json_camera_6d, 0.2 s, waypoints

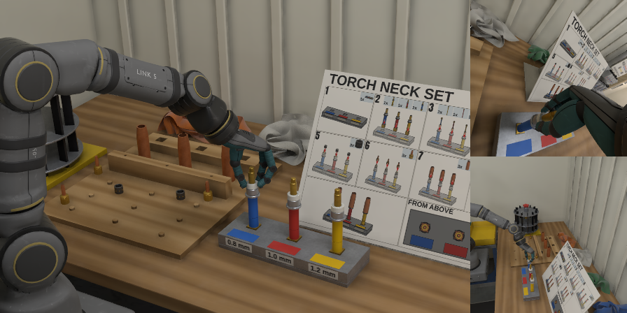R 30 43 1405, 5 90 44, 97 -15 20, 16, tips 13 24 105, 18 52 106, 3 52 105. Base. Camera 792, -5 -89 -45
{"arm": {"position": [0.030, 0.043, 1.405], "rotation": [-0.248, -0.417, 0.874, 0.968, -0.149, 0.203], "gripper": 0.016, "thumb": [0.013, 0.024, 0.105], "index": [0.018, 0.052, 0.106], "middle": [0.003, 0.052, 0.105]}, "base": [0.000, 0.000, 0.000]}

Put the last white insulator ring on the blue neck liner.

{"arm": {"position": [0.030, 0.043, 1.405], "rotation": [-0.252, -0.420, 0.872, 0.967, -0.149, 0.208], "gripper": 0.002, "thumb": [0.014, 0.032, 0.104], "index": [0.017, 0.046, 0.104], "middle": [0.003, 0.050, 0.105]}, "base": [0.001, 0.001, 0.000]}
